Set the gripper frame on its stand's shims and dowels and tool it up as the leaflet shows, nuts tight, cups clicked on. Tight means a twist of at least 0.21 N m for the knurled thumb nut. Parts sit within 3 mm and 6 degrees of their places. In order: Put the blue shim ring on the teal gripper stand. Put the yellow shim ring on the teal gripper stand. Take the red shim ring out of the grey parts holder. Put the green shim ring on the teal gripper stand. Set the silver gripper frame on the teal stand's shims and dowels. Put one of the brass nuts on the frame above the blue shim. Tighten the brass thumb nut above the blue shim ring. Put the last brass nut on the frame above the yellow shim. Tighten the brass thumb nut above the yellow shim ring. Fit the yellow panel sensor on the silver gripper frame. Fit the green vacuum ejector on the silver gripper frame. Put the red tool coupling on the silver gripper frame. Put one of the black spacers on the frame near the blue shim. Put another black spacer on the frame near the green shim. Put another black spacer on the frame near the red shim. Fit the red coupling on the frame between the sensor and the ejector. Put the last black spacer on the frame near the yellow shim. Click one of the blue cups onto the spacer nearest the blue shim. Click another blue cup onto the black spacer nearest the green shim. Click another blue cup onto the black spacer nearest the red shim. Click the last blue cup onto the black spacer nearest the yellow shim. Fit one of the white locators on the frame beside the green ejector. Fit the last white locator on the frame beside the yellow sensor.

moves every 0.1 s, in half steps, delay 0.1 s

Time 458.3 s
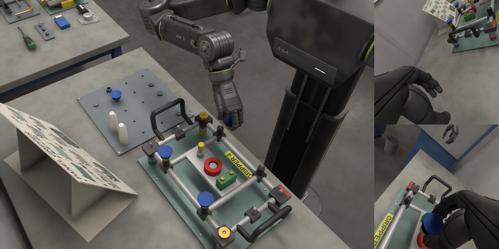C549 R535677403500600500538500407028t513519604i520560605m506559605r492535551l482533546e480649478 L615677296500600500600500491032t512483604i520439606m505438605r492466555l482467550e676628354

R591542435498492500500e536528388
R577550447498494500500
R556554462498494500500
R536554477
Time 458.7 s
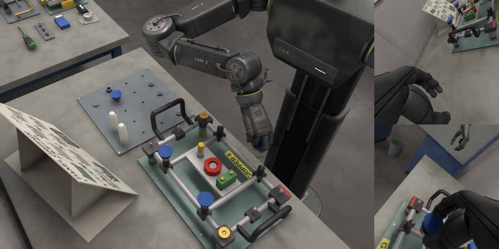C549 R550684392500600500542501409028t513519604i520560605m506559605r492535551l482533546e485652463 L615677296500600500600500491032t512483604i520439606m505438605r492466555l482467550e677628354

R518542491
R504530499
hold
R499506504
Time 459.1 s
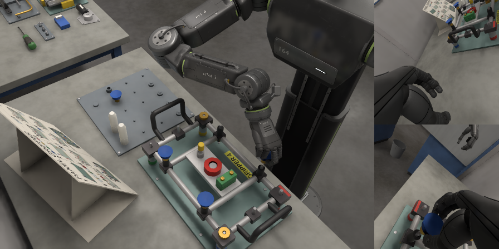C549 R554692389500600500543500410028t513519604i520560605m506559605r492535551l482533546e488658460 L615677296500600500600500491032t512483604i520439606m505438605r492466555l482467550e677628354

hold
hold
hold
R498504502500498498500
R496510501501498496500
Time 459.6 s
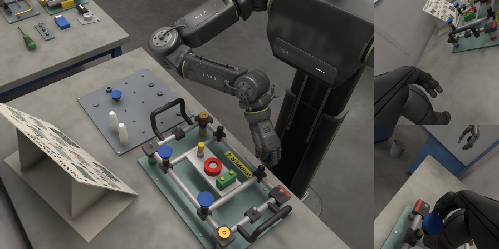C549 R554692389500600500543500410028t513519604i520560605m506559605r492535551l482533546e488658460 L615677296500600500600500491032t512483604i520439606m505438605r492466555l482467550e677628354

R496514501501500494500
R498514502501498496500
R500510502501486496500
R500508502500470498500
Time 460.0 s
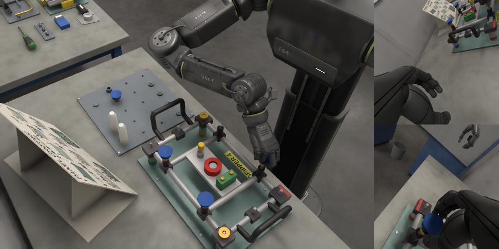C549 R554694389502600500544499410028t513519604i520560605m506559605r492535551l482533546e488659461 L615677296500600500600500491032t512483604i520439606m505438605r492466555l482467550e676628354

R500506502500458500500
R500504502500454500500
R500504502500454500500
R500504502500458500500
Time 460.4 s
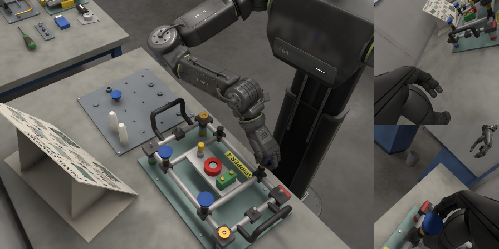C549 R554696389503600501562499422028t513519604i520560605m506559605r492535551l482533546e487657461 L615677296500600500600500491032t512483604i520439606m505438605r492466555l482467550e676628354

R501504504498470500500
hold
R499500504
hold
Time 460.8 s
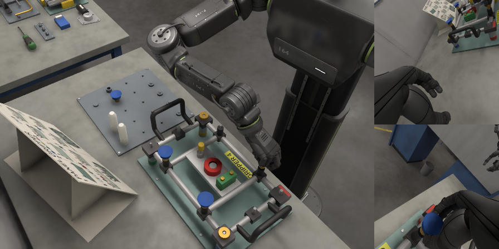C549 R554697389502600501576499436028t513519604i520560605m506559605r492535551l482533546e487656460 L615677296500600500600500491032t512483604i520439606m505438605r492466555l482467550e677628354

R500498502
R500498502500498500500
R502502502502484500500
R501506504500472500500t501504500m500499500
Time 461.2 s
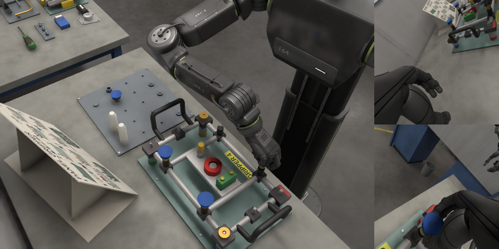C549 R554697389503600501577499436029t513518604i520560605m506559605r492535551l482533546e487656460 L615677296500600500600500491032t512483604i520439606m505438605r492466555l482467550e677628354

R501504504500474500500t500501500i500499500
Rt500499500i500501500m500501500
R500496502m500501500
R499494504t500499500i500502500m500502500
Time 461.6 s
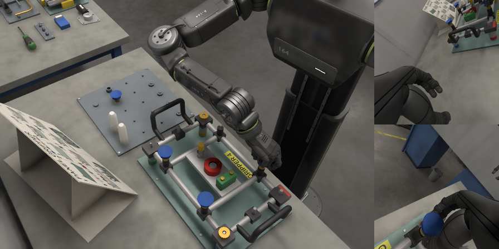C549 R554698389502600502585499447032t513516604i521561605m506560605r492535551l482533546e488655458 L615677296500600500600500491032t512483604i520439606m505438605r492466555l482467550e677628354

R499494504t500498500i500503500m500503500
R499492504t500494500i500506500m500507500r500500501l500500501
R500484502500498502500t500493500i500507500m500508500r500500502
R499474504498498502500l500499503
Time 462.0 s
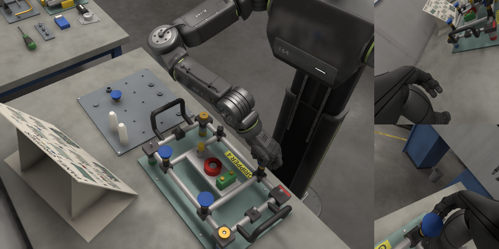C549 R554697389502600502585499447040t513513604i521566605m506565605r492534551l482533546e488655458 L615677296500600500600500491032t512483604i520439606m505438605r492466555l482467550e677628354

R490470511497498504500r500500502
R477470519495498503500i499501500r500500502
R468480523l500500501e482480527
R466492525
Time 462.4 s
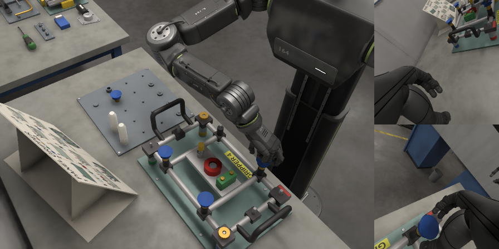C549 R552692390500600500585500448048t513509604i520570605m506569605r492534554l482532549e486652459 L615677296500600500600500491032t512483604i520439606m505438605r492466555l482467550e677628354

R475508520r500500501
R486518512l501500501
R495522505
R497522504
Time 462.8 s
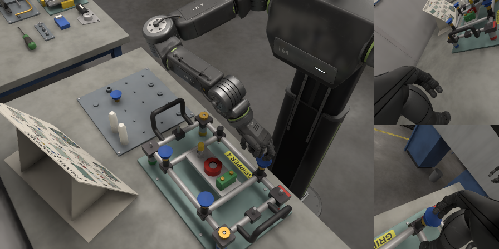C549 R548693393500600499586500448048t513509604i520570605m506570605r492534555l482532550e484651464 L614677296500600500600500491032t512483604i520439606m505438605r492466555l482467550e677628354

R499520504
R499524504m499501501
R497524504
Ri501501501
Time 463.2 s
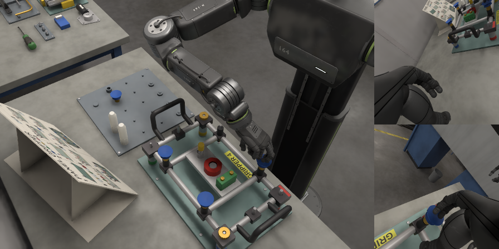C549 R548694393502600498586498448048t513508604i519569605m505569604r492534555l482532550e484653465 L615677296500600500600500491032t512483604i520439606m505438605r492466555l482467550e676628354

Rm500502502
hold
Rm500502502
R499518504i501501501
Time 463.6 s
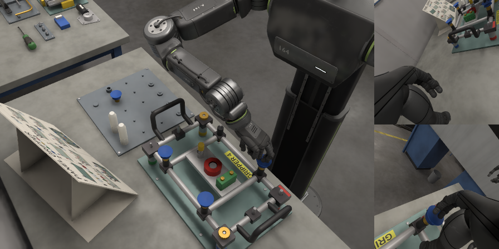C549 R548694393502600498586497448048t513508604i519570605m505569604r492534555l482532550e484653465 L615677296500600500600500491032t512483604i520439606m505438605r492466555l482467550e676628354

R499504504
R502488502m499503502
R509482497
R519478493
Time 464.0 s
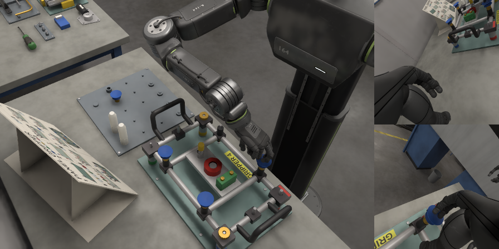C549 R547694393501600499586498448050t513508604i520571606m505571606r492534555l482532550e484652464 L614677296500600500600500491032t512483604i520439606m505438605r492466555l482467550e676628354

R528484490m500499499
R532492489
R528500488
R522506491
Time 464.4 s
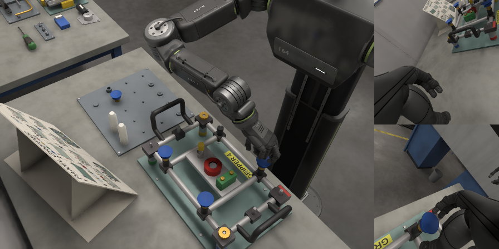C549 R551691391500600500586500448050t513508604i520571606m505571606r492534555l482532550e486651460 L615677296500600500600500491032t512483604i520439606m505438605r492466555l482467550e677628354

R513512496500500500500
R506518501
R502522502
R499524504
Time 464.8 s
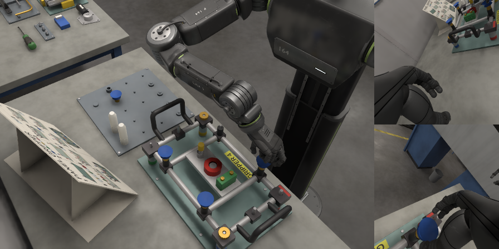C549 R554693389500600500586500448049t513508604i520571606m505571605r492534555l482532550e487653458 L615677296500600500600500491032t512483604i520439606m505438605r492466555l482467550e677628354

R499522504
R500516502
R500510502
hold
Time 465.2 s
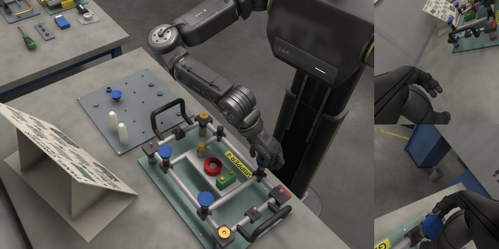C549 R554697389500600500586500448049t513508604i520571606m505571605r492534555l482532550e488655458 L615677296500600500600500491032t512483604i520439606m505438605r492466555l482467550e677628354

hold
Rt500503500i499499500m500497500
Rt500505500i499497500m500495500
hold
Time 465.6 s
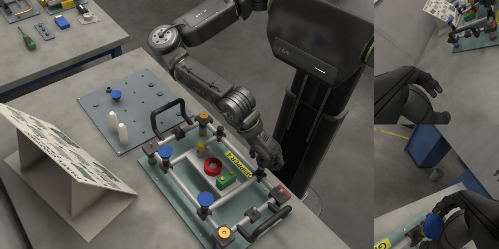C549 R554698389500600500586500448046t513510604i520570606m505568605r492534555l482532550e488655458 L615677296500600500600500491032t512483604i520439606m505438605r492466555l482467550e677628354

Rt500505500i500496500m500495500
Rt500504500i500495500m501495500
Rt499504500m501495500
Rt499504500i500494500m500495500
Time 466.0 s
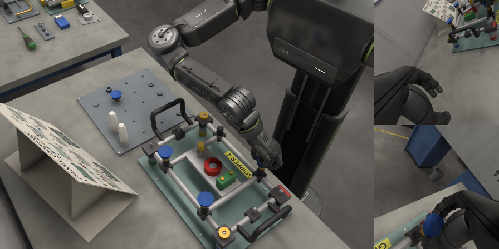C549 R554698389500600500586500448035t513516604i520565606m506563606r492534555l482532550e488655458 L615677296500600500600500491032t512483604i520439606m505438605r492466555l482467550e677628354

Rt500504500i500493500m500499500
Rt500499500i500493500
Rt500500499i500497499m500498499
Rt500505499i500496499m500495499l500500499
Rt500507499i500497499r500500498l500500498
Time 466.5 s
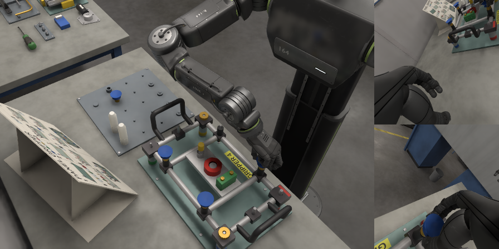C549 R554698389500600500586500448033t513516604i520560606m505562606r492534555l482532550e488655458 L615677296500600500600500491032t512483604i520439606m505438605r492466555l482467550e677628354

Rt500505499m500497499
R499494504r500500498l500500498
R499490504t500504500m500497499r500500498
Rr500500498l500501498
Rt501505500i499496499m500496499
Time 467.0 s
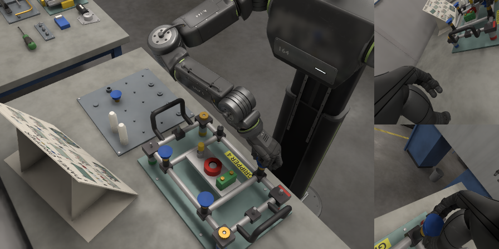C549 R554698389500600500586500448031t513517604i520560606m505562606r492534553l482533548e488655458 L615677296500600500600500491032t512483604i520439606m505438605r492466555l482467550e677628354

R499492504r500501498
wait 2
Rt500503499i500498499m500498499
Rt499500500i500499500m500499500r500499501
Rt500499500i500501500m500501500
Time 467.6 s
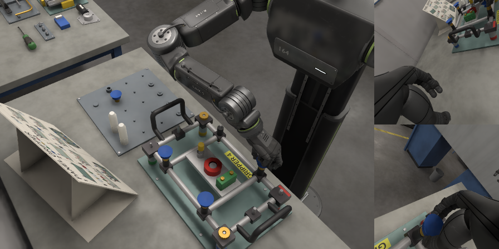C549 R554697389500600500586500448033t513517605i520561606m505563606r492535550l482533546e488655458 L615677296500600500600500491032t512483604i520439606m505438605r492466555l482467550e677628354

Rt500498500i500501500m500502500
Rt500498500i500502500
Rt500497500i500502500m500502500
Rt500493500i499509499m500508499r500500502l500500501
Ri499508500l500499502
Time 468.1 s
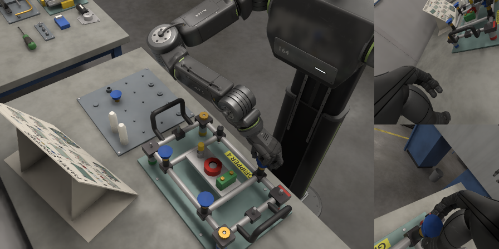C549 R554697389500600500586500448039t513513605i520565606m505566606r492534551l482533546e488654458 L615677296500600500600500491032t512483604i520439606m505438605r492466555l482467550e677628354

Ri500505499m500504499r500499502
Ri500501500r500500502l500499502
R502494502
R501484504m500499500r500500502
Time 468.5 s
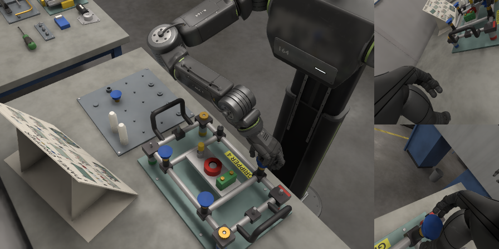C549 R554696389500600500586500448051t513508605i520571605m505571605r492534554l482532549e488654458 L615677296500600500600500491032t512483604i520439606m505438605r492466555l482467550e677628354

R499468504l501500501
R495454507
R481448517500504500500
R460452534500506500500e472466540
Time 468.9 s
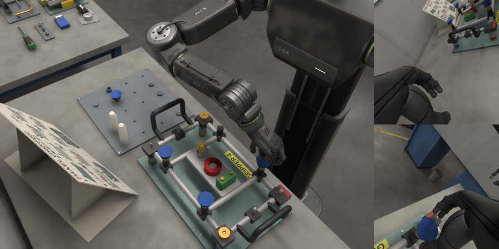C549 R554691390500600500586500448051t513508605i520571605m505571605r492534555l482532550e487652458 L615677296500600500600500491032t512483604i520439606m505438605r492466555l482467550e677628354

R437460555500508500500
R416470572500510500500
R400478582500510500500
R393486589502512500500
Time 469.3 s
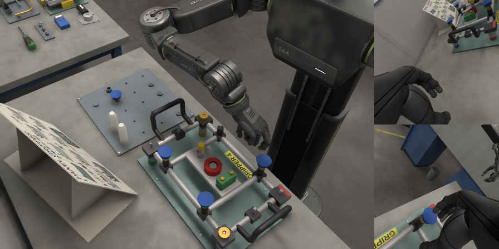C549 R542684398500600499583500444051t513508605i520571605m505571605r492534556l483532550e481647469 L615677296500600500600500491032t512483604i520439606m505438605r492466555l482467550e677628354

R391492590502512500500
R391498592502512500500
R391502590502512500500
R391506590502512500500
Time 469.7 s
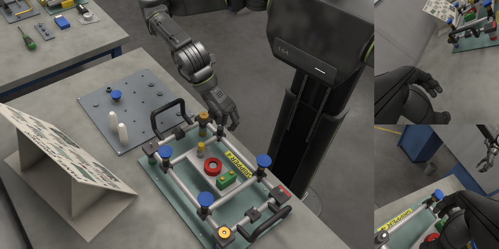C549 R521683415500600499578500437051t513508605i520571605m505571605r492534556l483532550e479643499 L615677296500600500600500491032t512483604i520439606m505438605r492466555l482467550e676628354

R391508592502512500500
R389512592500512500500
R389514592500512500500
R389516590502512500500
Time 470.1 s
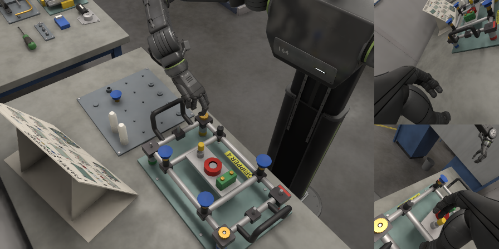C549 R504684429500600499574499432051t513508605i520571605m505571605r492534556l483532550e482639514 L615677296500600500600500491032t512483604i520439606m505438605r492466555l482467550e676628354

R391520590502512500500
R391522590502512500500
R391526590502512500500
R393528591502512502500
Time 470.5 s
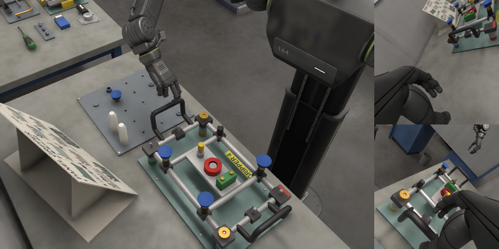C549 R485688444501600500569499427051t513508605i520571605m505571605r492534556l483532550e488635528 L615677296500600500600500491032t512483604i520439606m505438605r492466555l482467550e676628354

R393532591502512502500
R393534589500512502500
R395540587500512500500
R395544587502512502500
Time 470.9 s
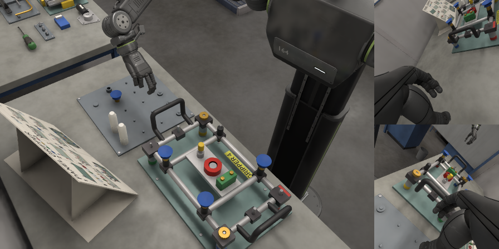C549 R467693459501600499563499423051t513508605i520571605m505571605r492534556l483532550e491632533 L614677296500600500600500491032t512483604i520439606m505438605r492466555l482467550e676628354

R398552585502512502500
R402560584502514502500e482520475
R411570575502512502500
R421576565502512502500
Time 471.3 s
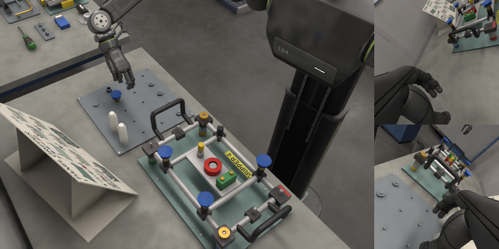C549 R449702473501600499557499418051t513508605i520571605m505571605r492534556l483532550e490635532 L614677296500600500600500491032t512483604i520439606m505438605r492466555l482467550e676628354

R440578549502510502500
R460572534502508502500
R481560521502506502500
R492544511
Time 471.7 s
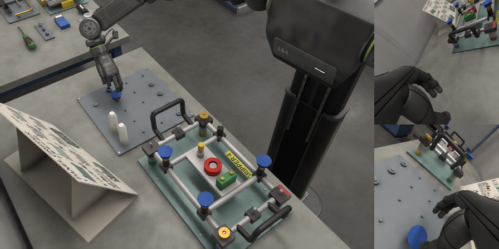C549 R439716481501600499552499415051t513508605i520571605m505571605r492534556l483532550e486643523 L614677296500600500600500491032t512483604i520439606m505438605r492466555l482467550e676628354

R499526506
hold
hold
hold
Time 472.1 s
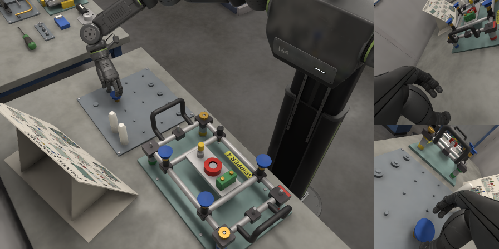C549 R438720482500600500551500414051t513508605i520571605m505571605r492534556l483532550e486644522 L614677296500600500600500491032t512483604i520439606m505438605r492466555l482467550e676628354

hold
R500508500
R500516500
R502524500
R502528500
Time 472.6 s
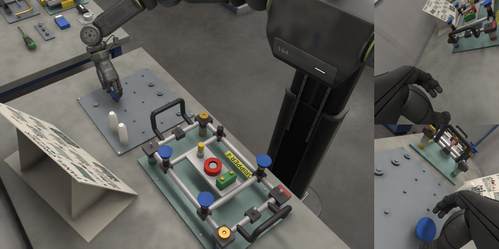C549 R438722482500600500551500414051t513508605i520571605m505571605r492534556l483532550e486645521 L614677296500600500600500491032t512483604i520439606m505438605r492466555l482467550e676628354

R502528500
R502526500t500502500i500497500m500497500
R502518500t500504500i500495500m500495500
Rm500495500
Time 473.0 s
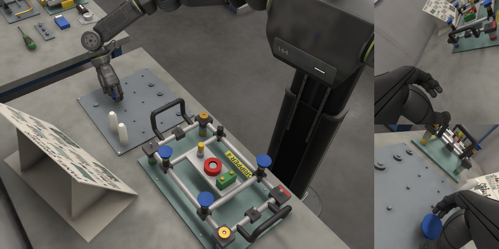C549 R438726482500600500551500414049t513508605i520570605m505569605r492534556l483532550e486648519 L614677296500600500600500491032t512483604i520439606m505438605r492466555l482467550e676628354

Rt500504500i500495500m500495500
Rt500504500i500495500m500495500
Rt500504500i500495500m500495500
Rt500504500i500495500m500495500
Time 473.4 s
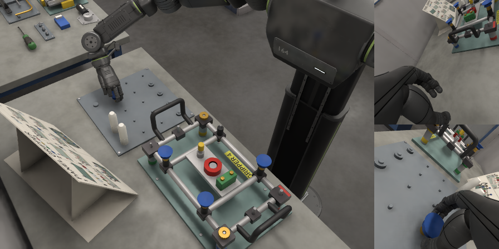C549 R438727482500600500551500414037t513513605i520564605m505563605r492534556l483532550e486649518 L614677296500600500600500491032t512483604i520439606m505438605r492466555l482467550e676628354

Rt500505500i500495500m500495500
Rt500505500i500495500m500495500
Rt500502500i500499500m500499500
R502490502t500506499i500497499m500498499r500500499l500501499
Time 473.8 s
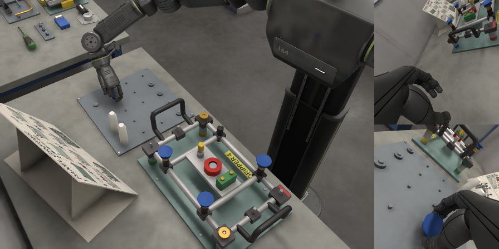C549 R438727482500600500551500414031t513515605i520559606m505559606r492534556l483532550e486649518 L614677296500600500600500491032t512483604i520439606m505438605r492466555l482467550e676628354

R502478502r500500497
R504456501500498500500t500507499i500495499m500495499l500500498
R509436497500496500500l500500498
R520416489500494500500t501506499r500500498l500500498
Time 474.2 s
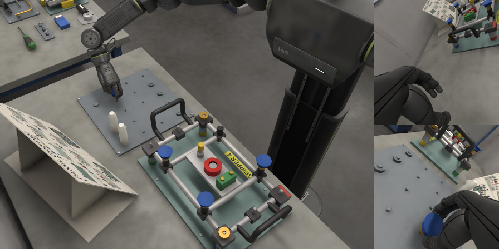C549 R438723481500600500552500415029t512517605i520559605m506559605r492534553l482533548e486647520 L614677296500600500600500491032t512483604i520439606m505438605r492466555l482467550e676628354

R533402481500492500500
R554396468500490500500
R569398458498490500500
R587408449498490498500r499501499l500501499
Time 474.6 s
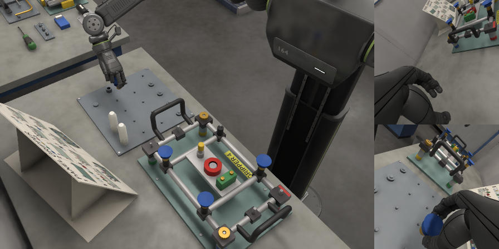C549 R444706477499600501556501417028t513517605i520558605m506558605r492534551l482533547e488638528 L614677296500600500600500491032t512483604i520439606m505438605r492466555l482467550e676628354

R596418444498490498500
R603430439498488498500
R605440435498488498500
R610450432498488498500
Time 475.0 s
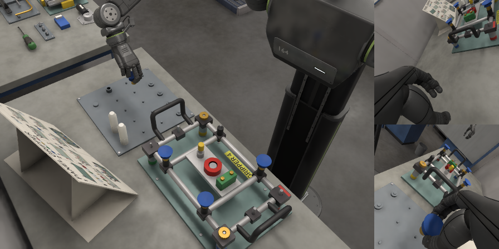C549 R461692467499600500561501421027t513517604i520558605m506557605r491534551l482534546e493631536 L614677296500600500600500491032t512483604i520439606m505438605r492466555l482467550e676628354

R612458432500490498500
R614464431498490498500
R616470429498490498500
R618476429498488498500
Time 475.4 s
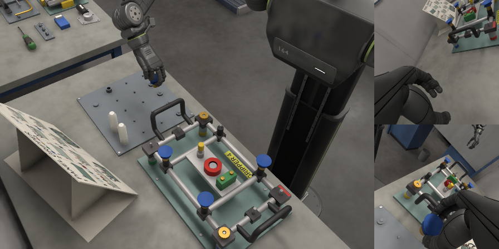C549 R480685455499600500566501425027t513518604i520558605m506557605r491534551l482534546e494629537 L614677296500600500600500491032t512483604i520439606m505438605r492466555l482467550e676628354

R618482429498488498500
R619488427498488498500e465520452
R619496427498490498500e461524435
R619502427498490498500e459532427
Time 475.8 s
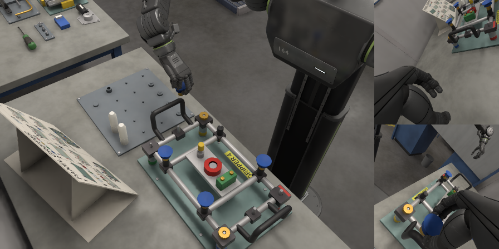C549 R503682441499600500571501430027t513518604i520558605m506557605r491534551l482534546e488633529 L614677296500600500600500491032t512483604i520439606m505438605r492466555l482467550e676628354

R616510429498490498500e459542413
R607520436498490498500
R594528444498490498500
R573536459498492498500
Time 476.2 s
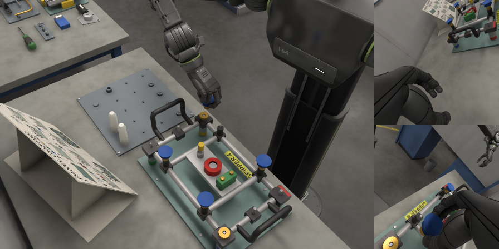C549 R519685431500600501575501434027t513518604i520558605m506557605r491534551l482534546e483638518 L615677296500600500600500491032t512483604i520439606m505438605r492466555l482467550e676628354

R551540471498494500500
R528536486498496500500
R513526494
hold
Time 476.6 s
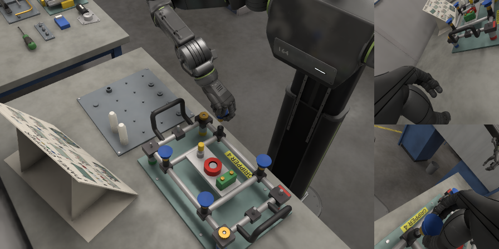C549 R527691426500600500577500437027t513517604i520558605m506557605r491534551l482534546e481645508 L615677296500600500600500491032t512483604i520439606m505438605r492466555l482467550e676628354

hold
hold
hold
R500506502
R500510502
